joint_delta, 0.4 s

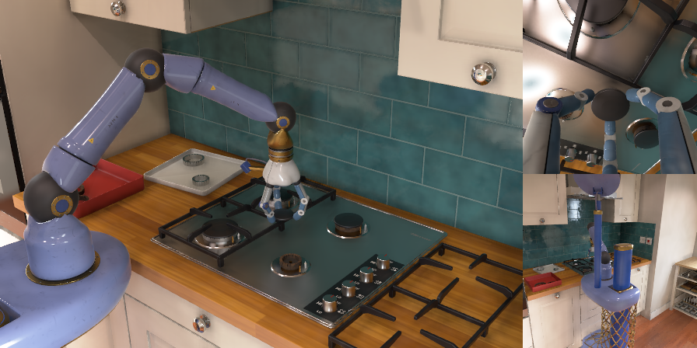R joints 9 42 -26 84 20 59 -33, 541 -228 78, 0 0 -100, 100 -10 0, 53, tips 0 -34 146, 30 18 146, -31 18 147. Torso joints 596. Base. Camera -596 -1206 882, 67 61 -42, 66 -75 -3

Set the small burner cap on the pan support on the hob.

R451535486471526498649485t500506498i494496498m507495498 B500500500
